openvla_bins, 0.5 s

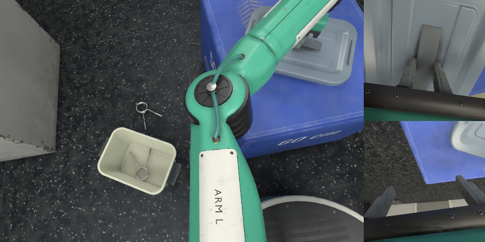R 544 -304 482, 6 -27 96, -98 18 11, 110. L 328 -231 601, 10 32 94, -35 90 -26, 29. Camera 1006, -10 -32 -94

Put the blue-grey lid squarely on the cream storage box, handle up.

128 128 128 128 128 128 255 127 128 127 128 128 128 0
